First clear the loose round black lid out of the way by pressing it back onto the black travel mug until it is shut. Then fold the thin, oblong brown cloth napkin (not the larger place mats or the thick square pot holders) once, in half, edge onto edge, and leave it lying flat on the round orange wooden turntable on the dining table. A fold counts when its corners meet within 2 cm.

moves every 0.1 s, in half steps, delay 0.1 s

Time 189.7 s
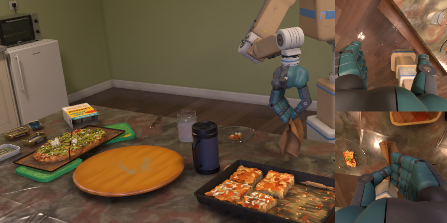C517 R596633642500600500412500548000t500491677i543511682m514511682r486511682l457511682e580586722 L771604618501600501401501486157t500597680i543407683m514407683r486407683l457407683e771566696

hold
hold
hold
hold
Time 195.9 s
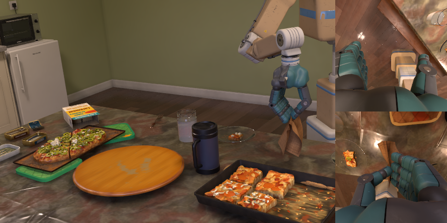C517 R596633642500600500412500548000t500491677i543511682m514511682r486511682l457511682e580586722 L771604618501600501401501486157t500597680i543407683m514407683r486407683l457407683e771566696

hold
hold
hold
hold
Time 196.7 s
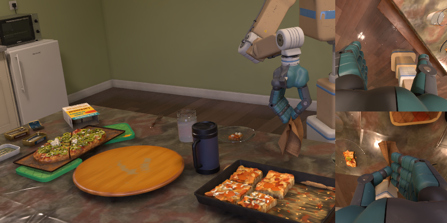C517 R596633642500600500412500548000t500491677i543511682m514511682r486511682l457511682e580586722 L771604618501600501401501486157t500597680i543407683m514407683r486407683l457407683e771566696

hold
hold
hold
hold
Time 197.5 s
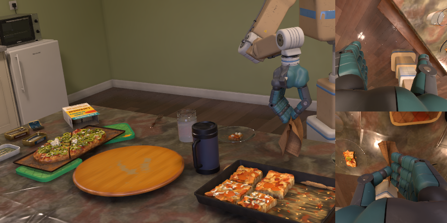C517 R596633642500600500412500548000t500491677i543511682m514511682r486511682l457511682e580586722 L771604618501600501401501486157t500597680i543407683m514407683r486407683l457407683e771566696

hold
hold
hold
hold
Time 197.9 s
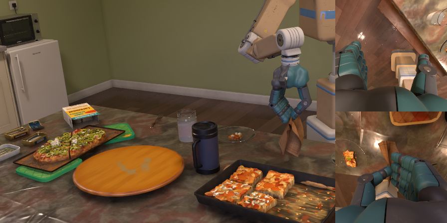C517 R596633642500600500412500548000t500491677i543511682m514511682r486511682l457511682e580586722 L771604618501600501401501486157t500597680i543407683m514407683r486407683l457407683e771566696

hold
hold
R491484504499496503500
R480470504497490503500
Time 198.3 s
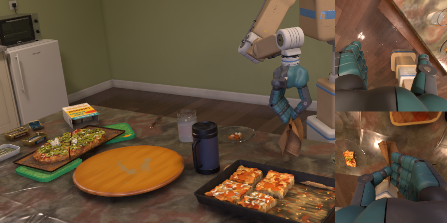C517 R596632642500600500412500547000t500491677i543511682m514511682r486511682l457511682e579586722 L771604618501600501401501486157t500597680i543407683m514407683r486407683l457407683e771566696

R467454504494486507500
R457440506493482509500
R449428507493480509500
R443422508493476509500
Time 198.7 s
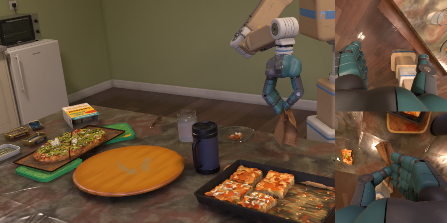C517 R587620643494600495407496535000t500491677i543511682m514511682r486511682l457511682e569577724 L771604618501600501401501486157t500597680i543407683m514407683r486407683l457407683e771566696

R436420508494474511500
R432422508494474513500
R428428507494476513500
R422434509494476513500
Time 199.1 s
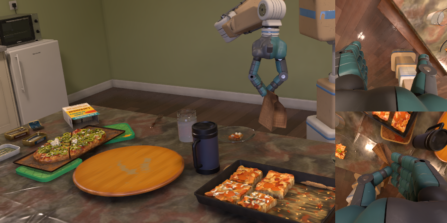C517 R572604644487598488402489517000t500491677i543511682m514511682r486511682l457511682e554559728 L771604618501600501401501486157t500597680i543407683m514407683r486407683l457407683e771566696

R416442510497478514500
R412448511498478516500
R408458513500480517500
R404464512500482517500
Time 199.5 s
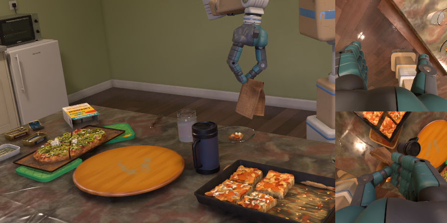C517 R553594645478596484402478500000t500491677i543511682m514511682r486511682l457511682e545537736 L771604618501600501401501486157t500597680i543407683m514407683r486407683l457407683e771566696

R404470512502482516500
R402472513503482518500
R404476512501482519500
R403476510499482520500
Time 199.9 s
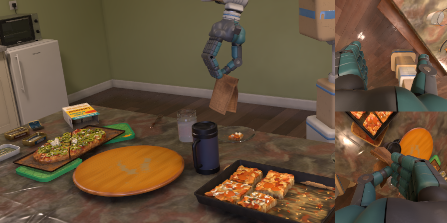C517 R531589646469593483407466486000t500491677i543511682m514511682r486511682l457511682e543522741 L771604618501600501401501486157t500597680i543407683m514407683r486407683l457407683e771566696

R402478509498482522500
R402480507499482524500r500493498
R403484504499482524500l500493498
R402488502497482525500i500493497m500493497
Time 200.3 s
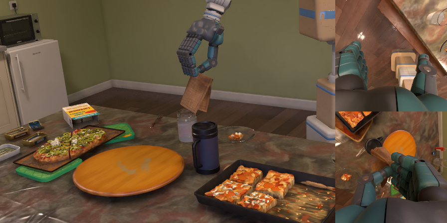C517 R509586646457587477416452474000t500491677i543511682m514511682r486511682l457511682e543514744 L771604618501600501401501486157t500597680i543407683m514407683r486407683l457407683e771566696

R403490500495482526500r500493497l500493497
R404492497494484524500
R403492495494484522500
R405492493494486522500
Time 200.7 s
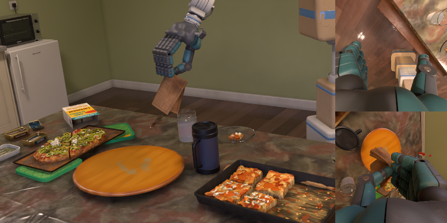C517 R487584643447579468430438465000t500491677i543510682m514510682r486510682l457510682e542518745 L771604618501600501401501486157t500597680i543407683m514407683r486407683l457407683e771566696

R405490493493488520500
R406490492492488518500
R408488489491488516500
R409490488491490514500
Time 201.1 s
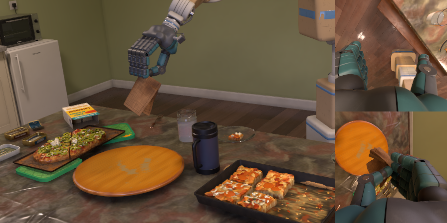C517 R465582640441570459441429461000t500491677i543510682m514510682r486510682l457510682e543529741 L771604618501600501401501486157t500597680i543407683m514407683r486407683l457407683e771566696

R420492489493492514500
R434494490492494512500
R451494491493496509500
R470496495497498508500
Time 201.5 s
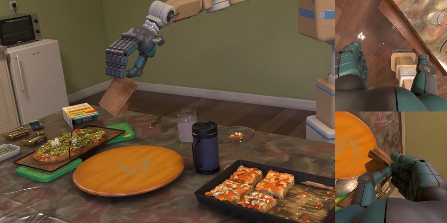C517 R448580637439564453449423462000t500491677i543510682m514510682r486510682l457510682e547536729 L771604618501600500401501487157t500597680i543407683m514407683r486407683l457407683e771566696

R489498500498500505500
R505500502
hold
hold
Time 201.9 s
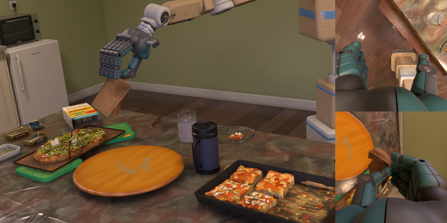C517 R446580636438562452450422462000t500491677i543510682m514510682r486510682l457510682e548536726 L771604618501600501401501486157t500597680i543407683m514407683r486407683l457407683e771566696

hold
hold
hold
hold
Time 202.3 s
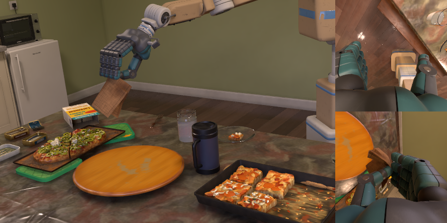C517 R446581636438562452450422462000t500491677i543510682m514510682r486510682l457510682e548537725 L771604618501600501401501486157t500597680i543407683m514407683r486407683l457407683e771566696

R507500508 L501502504
R507510508e508518482 L501512504e493506492
R507522508e508532482 L501524504e493520492
R507532506e508542482 L501534504e493530492
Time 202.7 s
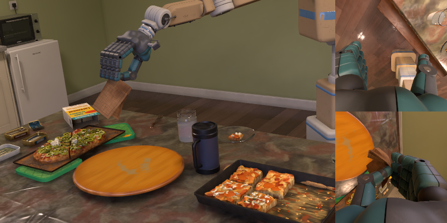C517 R446583636438562453450422462000t500491677i543510682m514510682r486510682l457510682e548538725 L771607618501600501401501487157t500597680i543407683m514407683r486407683l457407683e771567696

R505538507e509546479 L501542504e493534492
R505546507e509550479 L501548504e491538495
R507544506e508550482 L501548504e493538494
R507538506e507546484 L501542504e493536492
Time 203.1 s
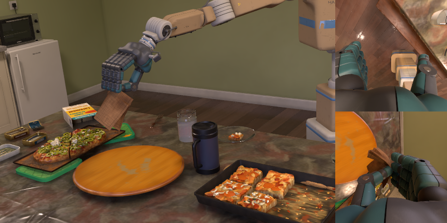C517 R446595636438562452450422462000t500491677i543510682m514510682r486510682l457510682e549550725 L771618618501600501401501487157t500597680i543407683m514407683r486407683l457407683e771579697

R507534508e507544484 L501538504e494534491
R507534508e506544483 L501538504e494534491
R507534508e506544483 L503536503e494532491
R505534507e506544483 L503536503e494532491
